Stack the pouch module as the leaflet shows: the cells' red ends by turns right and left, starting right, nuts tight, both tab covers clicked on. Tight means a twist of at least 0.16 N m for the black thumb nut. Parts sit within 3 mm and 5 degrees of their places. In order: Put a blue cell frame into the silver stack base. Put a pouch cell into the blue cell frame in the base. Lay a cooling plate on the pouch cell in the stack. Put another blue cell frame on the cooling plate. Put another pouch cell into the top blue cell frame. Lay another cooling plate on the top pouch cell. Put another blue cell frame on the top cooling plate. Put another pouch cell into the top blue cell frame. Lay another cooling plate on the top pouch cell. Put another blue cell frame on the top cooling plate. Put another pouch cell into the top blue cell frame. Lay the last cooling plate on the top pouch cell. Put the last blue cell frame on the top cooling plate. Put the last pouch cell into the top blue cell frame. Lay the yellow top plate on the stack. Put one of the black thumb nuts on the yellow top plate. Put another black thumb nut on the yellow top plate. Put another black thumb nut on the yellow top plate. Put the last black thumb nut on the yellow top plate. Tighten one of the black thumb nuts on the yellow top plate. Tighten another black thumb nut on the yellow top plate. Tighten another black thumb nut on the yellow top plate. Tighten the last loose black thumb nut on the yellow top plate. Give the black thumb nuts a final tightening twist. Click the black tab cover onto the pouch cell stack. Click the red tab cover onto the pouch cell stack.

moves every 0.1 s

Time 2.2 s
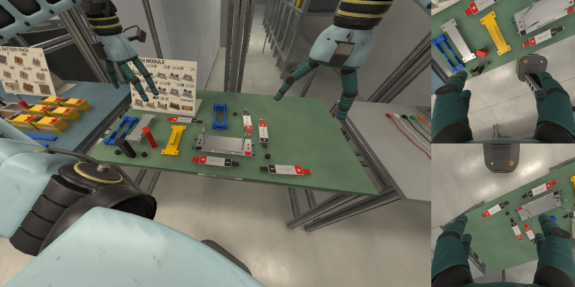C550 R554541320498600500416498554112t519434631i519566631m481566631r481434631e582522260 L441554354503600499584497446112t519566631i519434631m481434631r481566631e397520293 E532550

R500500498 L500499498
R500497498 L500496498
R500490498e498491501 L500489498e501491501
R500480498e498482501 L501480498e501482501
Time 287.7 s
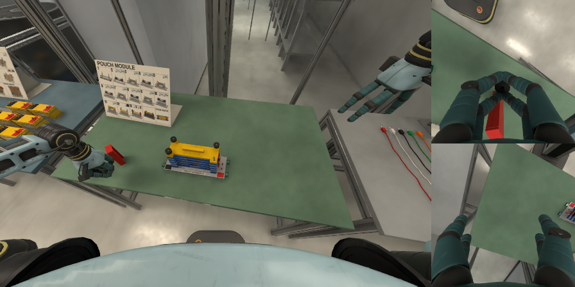C554 R612565331499600499403498476112t519434631i519566631m481566631r481434631e623545264 L393630312497600499406497465000t519503630i519495630m481496631r481503630e373549244 E500554

L536479504499507499500
L538485504499508500500
L538486503500508500500i500515492
L539486502500508500500
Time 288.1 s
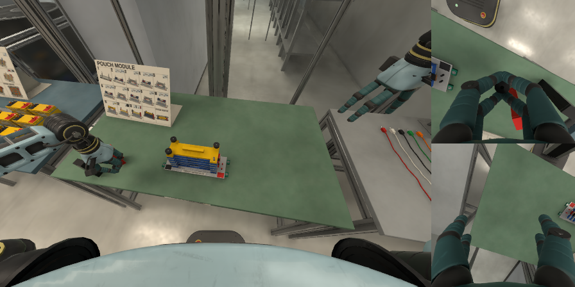C554 R612566331499600499403498476112t519434631i519566631m481566631r481434631e623545264 L404624313497600499404497473000t519502630i519495630m481495631r481503630e373552247 E500554

L542485501500508500500t500493497i500513493m500514493r500488494
L544484501500509500500t500495498i500511495m500512495r500490496
L545482502500509499500m500511495r500491496
L543482502500508499500
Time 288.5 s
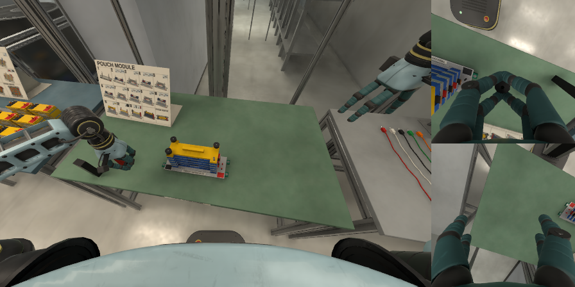C554 R612566331499600499403498476112t519434631i519566631m481566631r481434631e623545264 L418619314497600499402497482000t519502630i519496630m481496631r481502630e374557253 E500554

L541483502500508499500t499495498i500508496m500509495r500492496
L539484502500508500500t499494497i500510495m500511494r500491495
L538486502500508500500i500511495m500512494r500490495
L538487503500508500500i500510495m500511495e515512531
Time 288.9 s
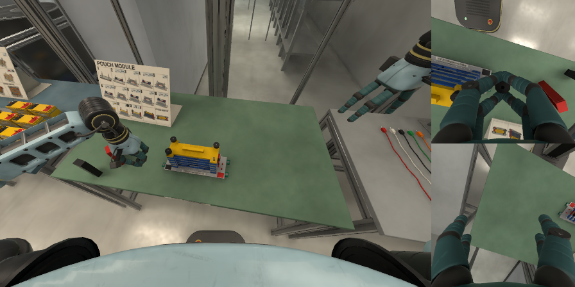C554 R612566331499600499403498476112t519434631i519566631m481566631r481434631e623545264 L431614315497600499400497491000t519503630i519496631m481496630r481503630e378562262 E500554

L539489503500509500500t500493497i500511495m500512495r500489495
L541492503500509500500t500495498i500509496m500509496r500492496
L543494502500509500500i500508497m500508496r500493497
L543496501500509499500t499497499i500506498m500506497r500495498
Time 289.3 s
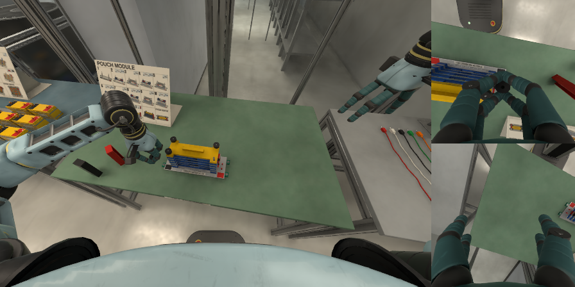C554 R612566331499600499403498476112t519434631i519566631m481566631r481434631e623545264 L445611316497600499400497501000t519503631i519496631m481496631r481503630e384566273 E500554

L542497500500509499500i500505497
L540499501500508499500t499498499i500504498m500505498r500496498
L540499502500508500500t500499499i500503498m500504498r500497499
L540499502500508500500t500498499i500505498m500505498r500496498
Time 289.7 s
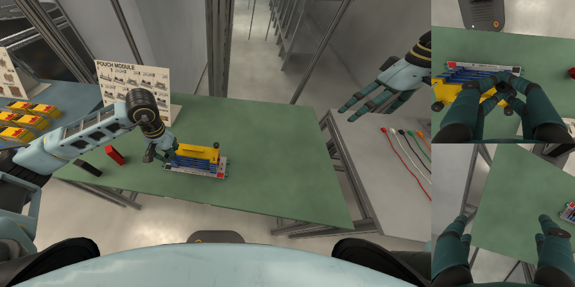C554 R612566331499600499403498476112t519434631i519566631m481566631r481434631e623545264 L458610317497600499401497511000t519503631i519496631m481496631r481503631e393570283 E500554

L542498502501509499500t500497498i500506497m500506497r500494497
L543497503501509499500t500496498i500507497m500507497r500493497e532498527
L543497502501509499500e533493527
L543498501500509500500t500494497i500509495m500510495r500491495e533493525
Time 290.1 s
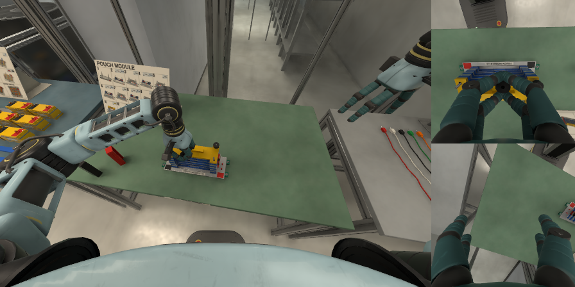C554 R612566330499600499403498476112t519434631i519566631m481566631r481434631e623545264 L472610318497600500402497521000t519503630i519496631m481496631r481503631e404571291 E500554

L542499500500509500500i500509496r500491496
L542500501500509499500t499493497i500511495m500511494r500489494
L541500501501509499500t499492496i500514493m500514493r500486493
L541500502501508499500t499493497i500512494m500512494r500488494
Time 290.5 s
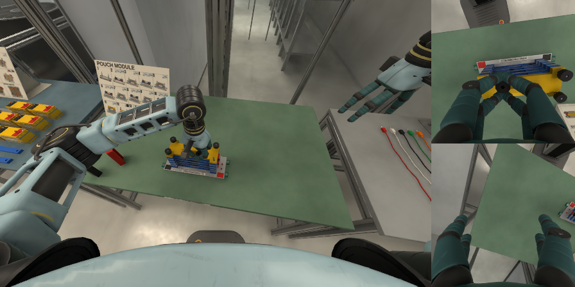C554 R612566330498600499403498476112t519434631i519566631m481566631r481434631e622545264 L486610319497600499405497531000t519503630i519496631m481497631r481503631e415570298 E500554

L537502501501507499500t500494498i500511495m500511495r500489495
L530507500500506499500i500510495r500490495
L520509499501505499500t500496498i500507496m500507496r500493496
Lt499499500i500503499m500503499r500498499
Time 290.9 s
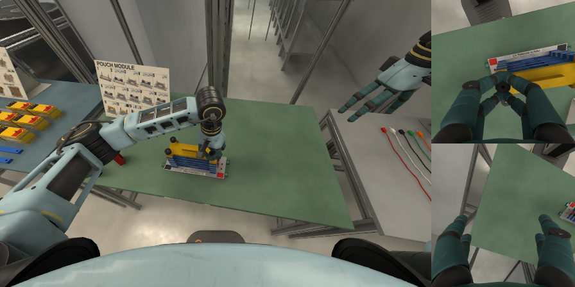C554 R612566330498600499403498476112t519434631i519566631m481566631r481434631e622545264 L497612320497600500407497538000t519503631i519496631m481497631r481503631e425570301 E500554

Lt499498499i500505498m500505498r500495498
Lt499496498i500508497m500508497r500492497
L499500499500500500500t500499499i500503499m500503499r500497499
hold
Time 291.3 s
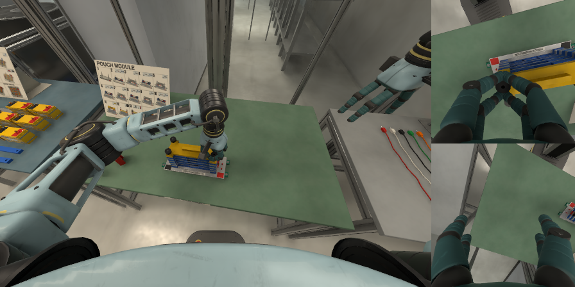C554 R612566330498600499403498476112t519434631i519566631m481566631r481434631e622545264 L498613320497600501408497539000t519503631i519496631m481497631r481503631e426571301 E500554

Lt500498499i500503498m500503498
Li500504498m500504498r500495498
Lt499497498i500505497m500505497r500494497
L499499498m500506497
